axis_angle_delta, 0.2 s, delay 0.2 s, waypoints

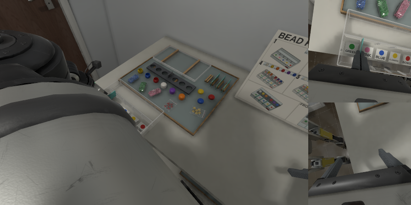R 350 -111 943, -4 50 -86, 100 8 0, 110. L 189 499 848, 40 5 -91, 13 -99 0, 1. Base. Head 50 53. Camera 88 57 1343, 39 46 -80, 77 -64 0

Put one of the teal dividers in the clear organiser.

right position: 0.0 0.1 0.0; rotation: 0.33 0.51 -0.80 0.9
left position: 0.0 0.0 -1.7; rotation: 0.93 -0.35 -0.06 0.2; gripper: 0.0
base: 0.0 0.0 0.0
